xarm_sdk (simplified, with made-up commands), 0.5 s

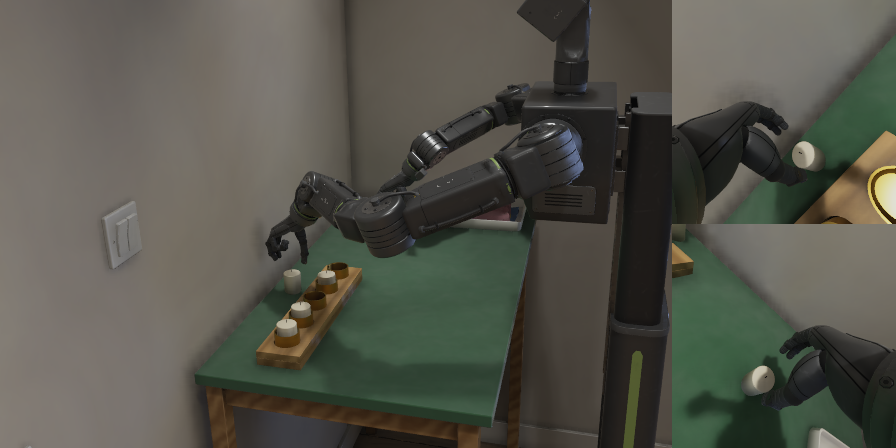R 486 -256 89, 0 0 -100, 100 1 0, 58, tips 12 4 105, 20 74 105, 5 75 106, -8 34 55, -18 33 50. L 641 74 87, -1 0 -100, -99 17 1, 59, tips 13 -3 105, 20 -75 105, 5 -75 105, -8 -33 55, -18 -33 50. Base. Camera -6 1525 749, 32 -88 -35, -94 -33 -5
right.set_servo_cartesian([486.1, -255.8, 88.8, 179.9, 0.1, 90.6])
right.set_gripper_position(615)
right.move_thumb(12.2, 3.9, 104.7)
right.move_index(20.0, 74.5, 105.4)
right.move_middle(5.3, 75.1, 105.5)
right.move_ring(-8.5, 34.0, 55.2)
right.move_little(-17.6, 33.3, 49.9)
left.set_servo_cartesian([640.7, 73.7, 87.3, 179.7, -0.1, -99.5])
left.set_gripper_position(623)
left.move_thumb(12.7, -3.3, 104.6)
left.move_index(19.9, -74.7, 105.5)
left.move_middle(4.9, -75.3, 105.4)
left.move_ring(-8.1, -33.5, 55.2)
left.move_little(-18.0, -32.9, 49.7)
base.move(0.0, 0.0, 0.0)

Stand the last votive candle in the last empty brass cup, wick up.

right.set_servo_cartesian([485.6, -253.9, 77.5, 179.9, 0.1, 90.6])
right.set_gripper_position(617)
right.move_index(19.9, 74.6, 105.4)
right.move_middle(5.3, 75.3, 105.6)
right.move_ring(-8.5, 34.0, 55.1)
right.move_little(-17.4, 33.3, 50.1)
left.set_servo_cartesian([641.4, 74.0, 77.0, 180.3, 0.3, -99.5])
left.move_thumb(12.8, -2.6, 104.7)
left.move_index(19.9, -74.9, 105.4)
left.move_middle(4.8, -74.8, 105.4)
left.move_little(-17.9, -33.0, 49.8)
base.move(0.0, 0.1, 0.0)
